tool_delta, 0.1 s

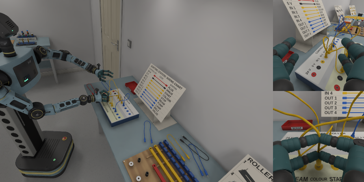R -159 753 973, 87 6 50, 50 -1 -87, 0, tips 19 -5 108, 19 6 109, -19 7 109, -19 -7 110. L -194 663 1116, 86 7 -50, -50 0 -87, 84, tips 19 50 131, 19 -50 131, -19 -50 131, -19 50 131. Base. Camera 862, 5 58 81, 100 -9 0

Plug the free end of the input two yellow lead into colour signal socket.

R495501499500499500501t500512489i500481481m500481480r500519480 L500500500500500500499t500500500i500500501m500500500r500500500
